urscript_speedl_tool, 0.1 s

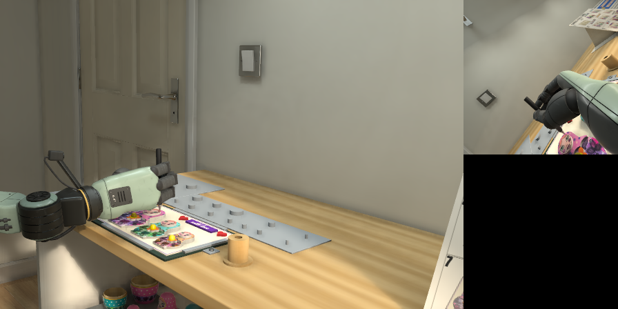R -149 228 1048, 28 -3 96, 94 -17 -28, 5, tips 19 44 148, 26 69 150, 5 67 150, -16 63 145. Camera 1140, 0 18 98, 100 -3 0

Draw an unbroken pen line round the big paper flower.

speedl(in_tool([-0.001, 0.004, 0.004, 0.00, 0.00, 0.00]), a=5)
rq_move(255)
set_thumb([0.000, 0.000, 0.000])
set_index([0.000, 0.000, 0.000])
set_middle([0.000, 0.000, 0.000])
set_ring([0.000, 0.000, 0.000])
